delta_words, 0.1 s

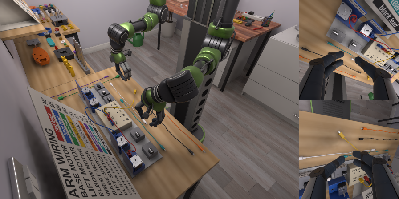R -123 575 765, 28 90 -33, 65 -43 -63, 18, tips 0 -19 145, 12 17 147, -12 17 146. L 4 524 433, -15 98 9, -89 -18 42, 26, tips 0 22 145, 12 -21 147, -12 -21 147. Base. Camera 1502, 1 70 72, 100 -2 0

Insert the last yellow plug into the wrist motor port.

R right 9 down 16 near 6 tipaway 8 ccw 17 tipleft 2 open 1t500500500i500500500m500500500 L right 0t500501500i500500500m500500500 B500500500
